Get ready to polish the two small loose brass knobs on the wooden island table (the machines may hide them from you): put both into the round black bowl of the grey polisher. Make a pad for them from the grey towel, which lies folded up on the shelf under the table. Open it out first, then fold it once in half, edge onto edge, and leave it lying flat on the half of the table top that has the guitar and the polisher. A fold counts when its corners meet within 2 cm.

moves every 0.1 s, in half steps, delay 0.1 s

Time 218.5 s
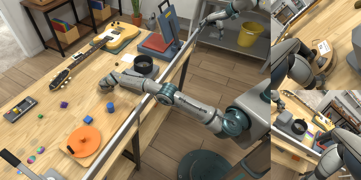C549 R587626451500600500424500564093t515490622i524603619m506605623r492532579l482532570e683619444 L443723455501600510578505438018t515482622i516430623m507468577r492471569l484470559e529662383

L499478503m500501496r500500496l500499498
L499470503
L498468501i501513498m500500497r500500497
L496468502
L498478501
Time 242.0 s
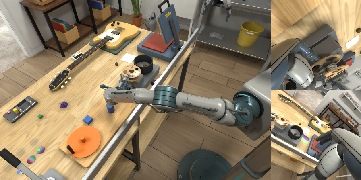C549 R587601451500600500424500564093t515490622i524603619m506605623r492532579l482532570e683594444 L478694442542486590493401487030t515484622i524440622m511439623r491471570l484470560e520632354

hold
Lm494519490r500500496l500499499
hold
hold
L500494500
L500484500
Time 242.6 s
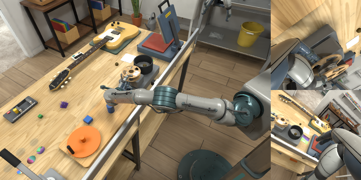C549 R587601451500600500424500564093t515490622i524603619m506605623r492532579l482532570e684594444 L478695442542485589493401487029t516485622i525440622m510440623r492472565l483469557e520632353

L498476501
L500468500t504463487i496515495m495520490r500499498
L502466499e507478501
L500466500e508478502
L499478503i497516495m503515492e504488500
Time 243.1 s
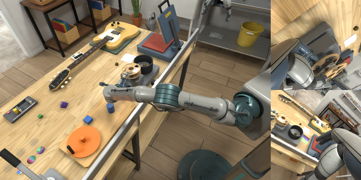C549 R587601451500600500424500564093t515490622i524603619m506605623r492532579l482532570e683594444 L478688442542486590494401487029t518485623i523440622m502442623r492471565l483469556e521628353

Le501498497
Lt499463487
hold
L500496500m498517492
L498480501
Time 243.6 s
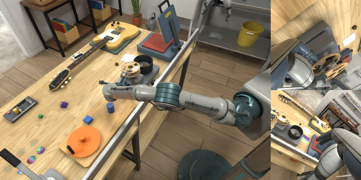C549 R587601451500600500424500564093t515490622i524603619m506605623r492532579l482532570e683594444 L478686442542486590494401487029t518485622i523440622m507440623r492471564l483469556e521627352

L495464503
L489456508500494500500
L485460510500486500500
L481466515500476500500
L477470517500470500500t500464488i498516495m498518491
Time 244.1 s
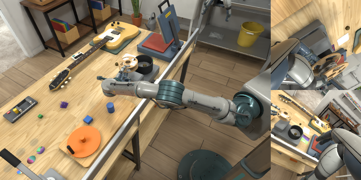C549 R587601451500600500424500564093t515490622i524603619m506605623r492532579l482532570e683594444 L475677444535486593495401487029t517484622i523440622m507440623r492471564l483469556e523623351

L476470518500468500500
L476470518500468500500
L476472518500468500500
L477474517498468501500i498514496m494519490
L485484510498480501500
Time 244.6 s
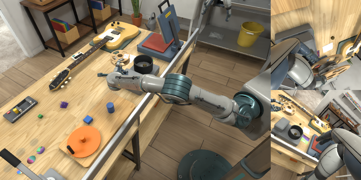C549 R587601451500600500424500564093t515490622i524603619m506605623r492532579l482532570e683594444 L467669449506486599499401486029t515484622i524441622m511440624r492471564l483469556e527614350

L495494503500494500500
Lt504464487m494521489
hold
hold
hold
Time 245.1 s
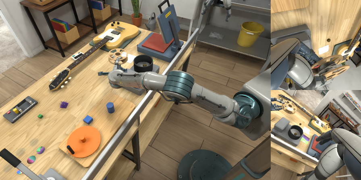C549 R587601451500600500424500564093t515490622i524603619m506605623r492532579l482532570e683594444 L466667450501486599500401486029t514484622i524440622m507439624r492471564l483469556e529612351

L496502502497500506500m498520490
L489504504494502515500
L483506507490506524500
L480506509487506530500t504463487m505516492
L479506512486506533500
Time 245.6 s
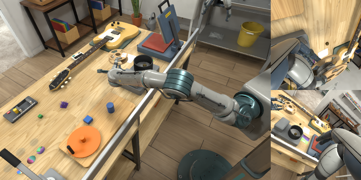C549 R587601451500600500424500564093t515490622i524603619m506605623r492532579l482532570e683594444 L463669451505492600513401491029t516485622i524440622m500441623r492471564l483469556e529612353

L477504513486508533500
L479504512485508531500t502464487m498519490
L479504512485508531500
L480504513486510533500
L481504515486510533500
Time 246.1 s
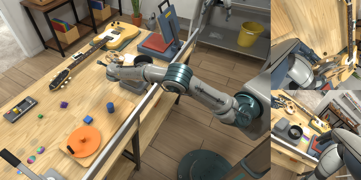C549 R587601451500600500424500564093t515490622i524603619m506605623r492532579l482532570e683594444 L458671455513509599542409502029t515484622i525440622m507440623r492471564l483469556e530613361

L484502516485510531500
L485502518485510531500
L486502519487510530500
L487502518487510530500
L487502518487510530500
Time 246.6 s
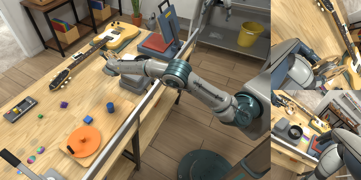C549 R588601451500600500424500564093t515490622i524603619m506605623r492532579l482532570e683594444 L454672459518526595567426508029t515484622i525440622m507440623r492471564l483469556e531615368

L488500520487512530500
L489500522485512531500
L491500525485512531500
L493502524487514530500
L494500526487514530500
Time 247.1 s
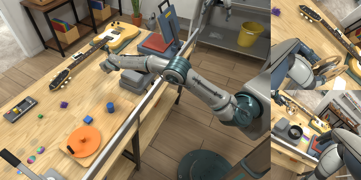C549 R587601451500600500424500564093t515490622i524603619m506605623r492532579l482532570e683594444 L451673465519544588586450507029t515484622i525440622m507440623r492471564l483469556e532617375

L494500526486512528500
L497500527484514529500
L498500529487514530500
L499500530487514530500
L499500532487514530500
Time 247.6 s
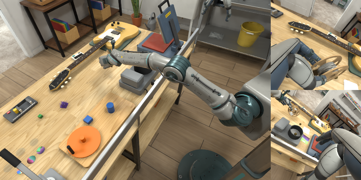C549 R588601451500600500424500564093t515490622i524603619m506605623r492532579l482532570e683594444 L450674472515560578597477499029t515484622i525440622m507440623r492471564l483469556e534621382

L501500531487514530500
L504500532487516530500
L507500533486516528500
L508502535488516527500
L509500536489516529500t504464487i496515495
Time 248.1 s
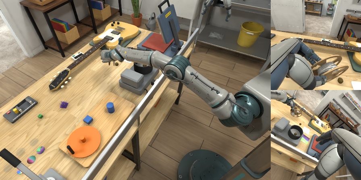C549 R588601451500600500424500564093t515490622i524603619m506605623r492532579l482532570e683594444 L450675482506574567598506484029t515484622i525440622m507440623r492471564l483469556e536628389

L510500535489514529500
L512502534487514530500
L514500538487516530500
L517502539489518529500
L518500540489518529500
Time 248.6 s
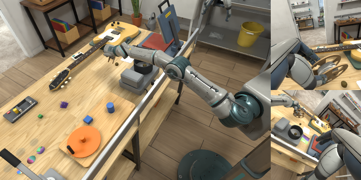C549 R588601451500600500424500564093t515490622i524603619m506605623r492532579l482532570e683594444 L453675490495581558591528469029t517483622i523439623m506439624r492471564l483469556e539632394

L519502540489516529500
L522502540490516531500t501465488i498518495
L524500539490516531500
L528502542489516529500
L527502540490516528500
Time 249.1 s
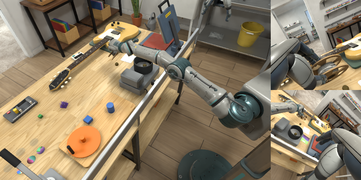C549 R587601451500600500424500564093t515490622i524603619m506605623r492532579l482532570e683594444 L459675501480584551574547452029t516484622i525440622m507439624r492471564l483469556e542638399

L523502533493514524500
L517500523494510517500
L508500511498504508500
hold
L500500500
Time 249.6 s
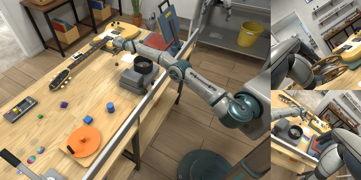C549 R588601451500600500424500564093t515490622i524603619m506605623r492532579l482532570e683594444 L463676507470582548561555443029t516484622i525440622m507439623r492471564l483469556e544643402

hold
L500498500
L499494503504500503500
L497488506507500505500
L493482508511500508500
L490478510512500509500
